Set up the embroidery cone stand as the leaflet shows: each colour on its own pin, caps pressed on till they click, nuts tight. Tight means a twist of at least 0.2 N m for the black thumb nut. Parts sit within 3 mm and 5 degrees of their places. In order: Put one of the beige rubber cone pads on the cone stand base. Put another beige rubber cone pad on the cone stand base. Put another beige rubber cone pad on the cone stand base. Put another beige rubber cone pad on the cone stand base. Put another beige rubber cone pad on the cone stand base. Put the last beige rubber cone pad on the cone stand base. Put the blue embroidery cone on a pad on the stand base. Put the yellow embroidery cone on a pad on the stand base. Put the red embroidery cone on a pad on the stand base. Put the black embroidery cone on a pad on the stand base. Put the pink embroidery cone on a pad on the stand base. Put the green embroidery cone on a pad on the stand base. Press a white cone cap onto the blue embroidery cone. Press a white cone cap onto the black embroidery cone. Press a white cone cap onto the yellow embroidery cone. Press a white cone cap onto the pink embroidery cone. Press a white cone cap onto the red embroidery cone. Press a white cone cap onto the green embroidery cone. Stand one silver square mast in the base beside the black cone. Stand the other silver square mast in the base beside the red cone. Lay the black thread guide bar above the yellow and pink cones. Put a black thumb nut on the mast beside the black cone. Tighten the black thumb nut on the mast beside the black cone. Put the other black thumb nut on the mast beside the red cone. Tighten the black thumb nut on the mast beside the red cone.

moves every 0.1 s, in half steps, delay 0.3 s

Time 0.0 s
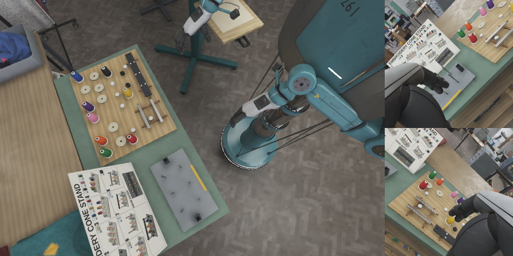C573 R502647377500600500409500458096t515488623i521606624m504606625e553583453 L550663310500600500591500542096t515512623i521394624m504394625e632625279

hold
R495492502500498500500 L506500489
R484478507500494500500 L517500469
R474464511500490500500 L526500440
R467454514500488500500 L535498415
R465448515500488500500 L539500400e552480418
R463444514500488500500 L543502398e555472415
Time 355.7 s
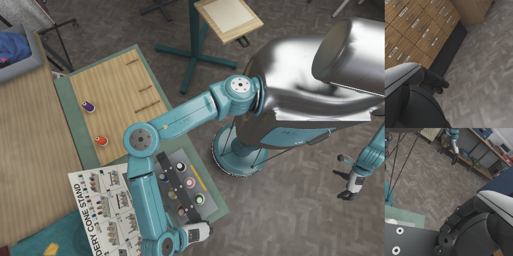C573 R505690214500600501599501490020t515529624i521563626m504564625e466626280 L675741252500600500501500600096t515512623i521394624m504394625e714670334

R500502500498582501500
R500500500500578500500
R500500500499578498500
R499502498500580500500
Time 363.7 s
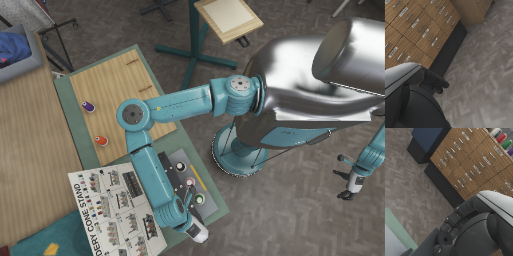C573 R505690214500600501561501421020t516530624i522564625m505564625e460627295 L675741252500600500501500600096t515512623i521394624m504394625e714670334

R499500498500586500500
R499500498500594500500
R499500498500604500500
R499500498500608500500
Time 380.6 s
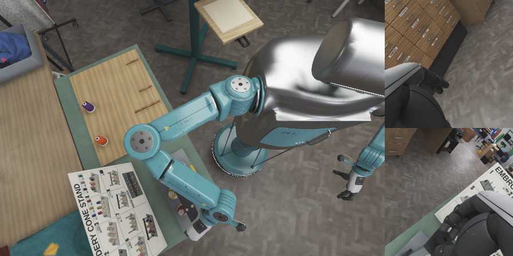C573 R505690214500600499425499434018t513531624i523563625m504564625e468624275 L675741252500600500501500600096t515512623i521394624m504394625e714670334

R498502501500510500500
R498502501500510500500
R498502501502510499500
R498502501502510499500
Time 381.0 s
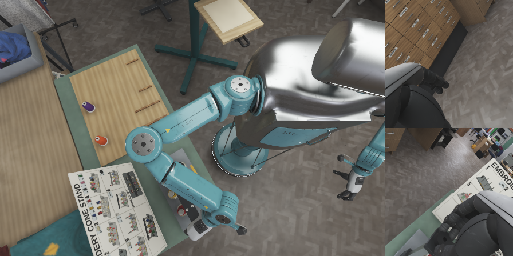C573 R505690214500600500421500439018t514531624i523563625m504564625e469624274 L675741252500600500501500600096t515512623i521394624m504394625e714670334

R499502503500512500500
R499502503500512500500
R499502503502510499500
R499502503502510499500
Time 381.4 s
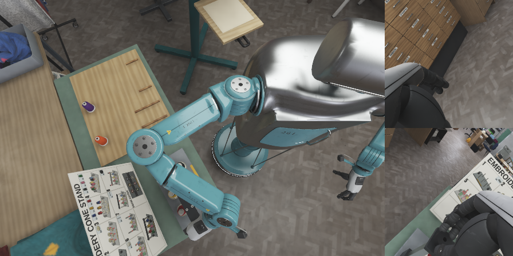C573 R505690214500600500417500444018t514531624i523563625m504564625e470624272 L675741252500600500501500600096t515512623i521394624m504394625e714670334

R499502503500516500500
R497502503500522500500
R497502503500522500500e514494483
R497502503502518499500
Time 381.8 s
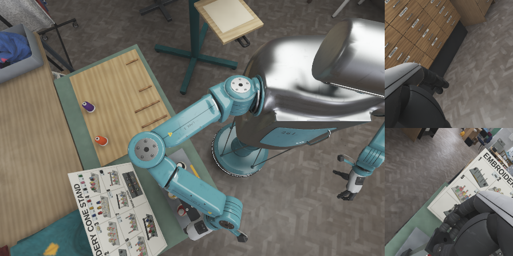C573 R505690214500600500413500451018t516531624i523563625m504564625e471625270 L675741251500600500501500600096t515512623i521394624m504394625e714670334

R497502503502514499500
R497502503502510499500
R497502503501510502500
R497502503500512500500
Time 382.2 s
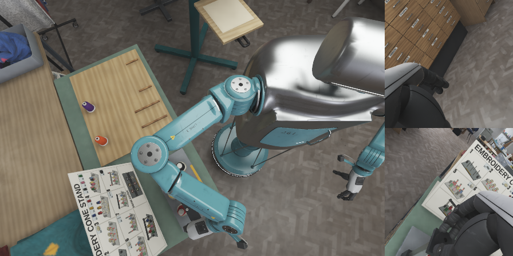C573 R505690214500600499408500462018t516531624i523562625m504564625e473624267 L675741251500600500501500600096t515512623i521394624m504394625e714670334

R497502503502512499500
R497502503502510499500
R497502503502510499500
R499500503500498500500
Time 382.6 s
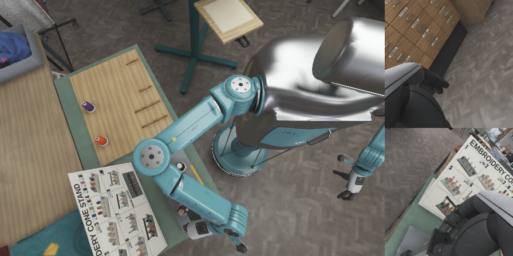C573 R505690214500600499405500469018t515531624i523562625m504564625e475624266 L675741251500600500501500600096t515512623i521394624m504394625e714670334

hold
R499500503
hold
hold
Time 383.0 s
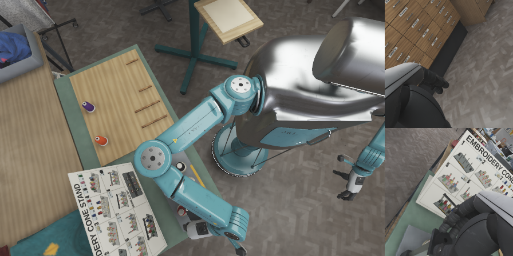C573 R505690214500600500404500473018t515531624i523562625m504564625e475624265 L675741251500600500501500600096t515512623i521394624m504394625e714670334

R500500500500500500500
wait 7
Rt506521493i497487495m500492497
Rt502506498i499496499m500497499
Rt500499500i500501500m500501500
Rt500499500i501501500
Rt501499500i501502500m500502500
Rt501499500i500502500m500502500
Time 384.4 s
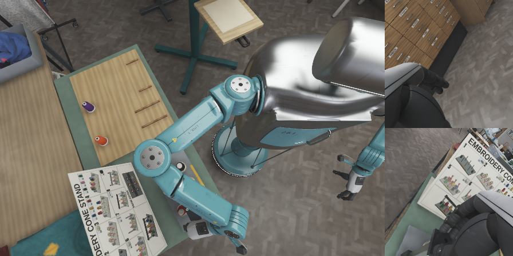C573 R505690213500600499404500471019t515530624i522562625m504564625e475624265 L675741252500600500501500600096t515512623i521394624m504394625e714670334

Rt501494500i500507500m500507500
Rt500488500i500514500m500511500
Rt500484500i498518500m500515500
Rt500486500m500513500
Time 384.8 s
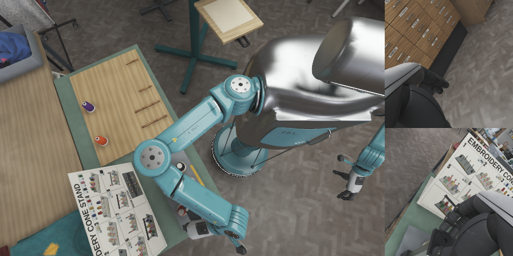C573 R505690214500600499404500471024t515527624i523565625m504567625e475624265 L675741252500600500501500600096t515512623i521394624m504394625e714670334

Ri498507500m500508500
Rm500503500
Rt500499500
hold
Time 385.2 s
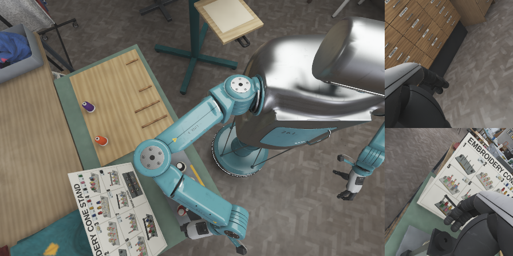C573 R505690214500600499404500472057t515511624i522583625m504583625e475624265 L675741252500600500501500600096t515512623i521394624m504394625e714670334

R500496500
R500480500
R500458504
R497434514
R498416525
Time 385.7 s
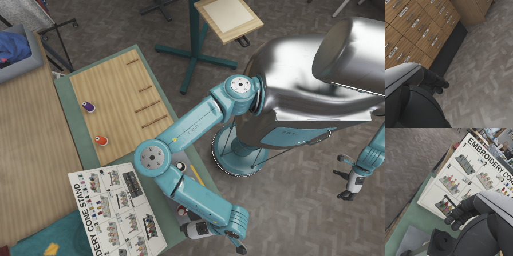C573 R505690214500600499404500471060t515509624i521584625m504584625e475624265 L675741252500600500501500600096t515512623i521394624m504394625e714670334

R499412538e486456528 Le500500500
R499418542e489444531
R500438535e494446527
R500460524e497464519
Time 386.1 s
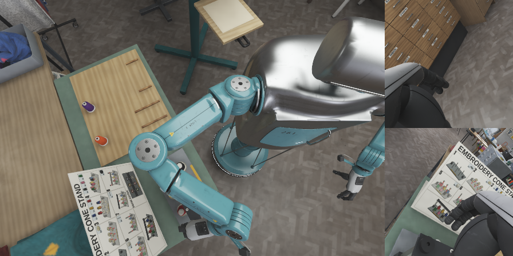C573 R505677216500600499404500471060t515509624i521584625m504584625e473620269 L675741252500600500501500600096t515512623i521394624m504394625e714670334

R499480513e500484509
R500494504e501496502
Re500498500
hold
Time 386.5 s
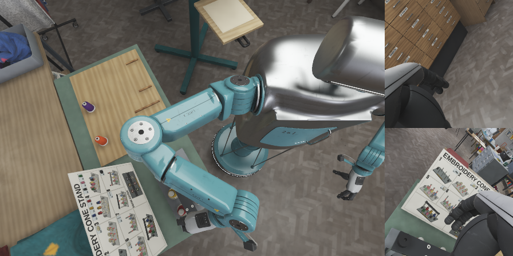C573 R505664224500600499404500471060t515509624i521584625m504584625e471610274 L675741252500600500501500600096t515512623i521394624m504394625e714670334

hold
hold
hold
hold
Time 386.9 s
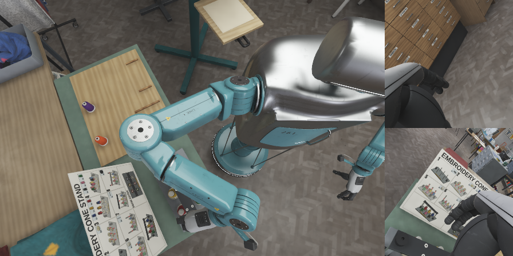C573 R505663224500600499404500471060t515509624i521584625m504584625e471609275 L675741252500600500501500600096t515512623i521394624m504394625e714670334

hold
hold
hold
hold
